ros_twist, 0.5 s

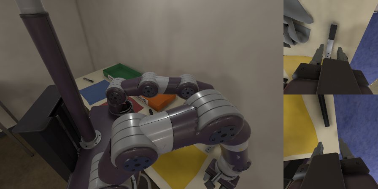R 447 -157 106, 0 1 -100, 63 -78 0, 55. L 599 71 56, -1 0 -100, 56 -83 -1, 46. Base. Camera 145 -345 760, 4 78 -62, 100 -8 -3

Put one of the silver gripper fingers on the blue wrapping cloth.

right_twist: {linear: {x: 0.000, y: 0.000, z: 0.000}, angular: {x: 0.00, y: 0.00, z: 0.00}}
right_gripper: {position: 0.055}
left_twist: {linear: {x: 0.002, y: 0.006, z: -0.059}, angular: {x: 0.01, y: -0.01, z: 0.00}}
left_gripper: {position: 0.042}
cmd_vel: {linear: {x: 0.000, y: 0.000}, angular: {z: 0.000}}
